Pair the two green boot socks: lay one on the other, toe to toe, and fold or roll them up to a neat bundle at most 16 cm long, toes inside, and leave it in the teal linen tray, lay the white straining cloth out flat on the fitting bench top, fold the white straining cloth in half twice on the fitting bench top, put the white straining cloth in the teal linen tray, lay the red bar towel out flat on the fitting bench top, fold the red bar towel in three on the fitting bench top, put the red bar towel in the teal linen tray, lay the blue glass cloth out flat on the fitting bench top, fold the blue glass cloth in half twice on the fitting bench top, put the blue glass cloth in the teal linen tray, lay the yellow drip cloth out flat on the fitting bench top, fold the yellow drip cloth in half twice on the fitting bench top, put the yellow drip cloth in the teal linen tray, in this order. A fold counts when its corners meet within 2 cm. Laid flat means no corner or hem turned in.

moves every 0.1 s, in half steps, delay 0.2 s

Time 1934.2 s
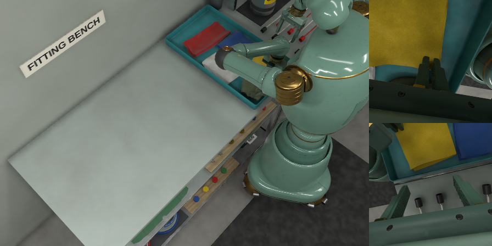C561 R629861570478595477428500569080e714797603 L612887531498600500570501429007e555813494

L506500498500500500497
hold
hold
hold
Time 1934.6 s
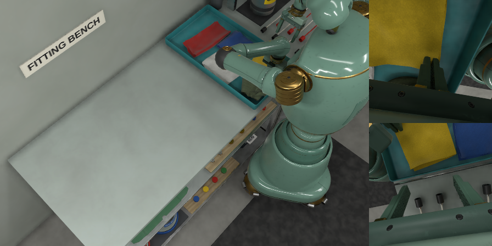C561 R629861570478595477428500569080e714797603 L612887531498600500570502429004e555813495

L505504496
L504508495
L504508495
L504508495
L505508494
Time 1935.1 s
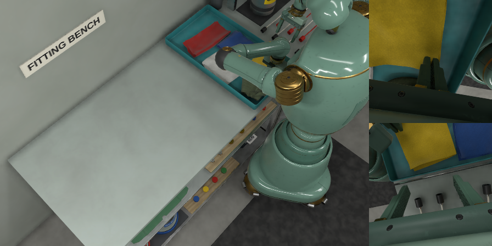C561 R629861570478595477428500569080e714797603 L612888531498600500570502429004e555814494

L507508492
L506506491
L506506491
L504506489
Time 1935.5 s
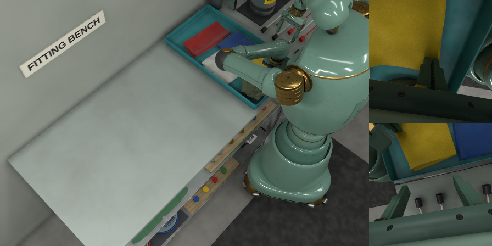C561 R629861570478595477428500569080e714797603 L613890530498600500570502429004e555815494

L503504490
L504504492
L504504492
hold
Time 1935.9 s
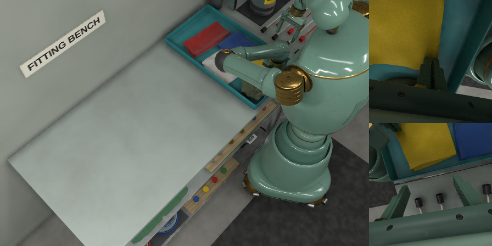C561 R629861570478595477428500569080e714797603 L612890528498600500570502429004e555816493

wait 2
L505502496
L505504496
hold
L503504498
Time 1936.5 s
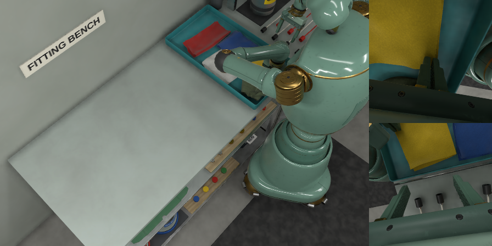C561 R629861570478595477428500569080e714797603 L612891528498600500570502429004e555816493

L503504498
L505504496
L506504498
L506504498498500501497
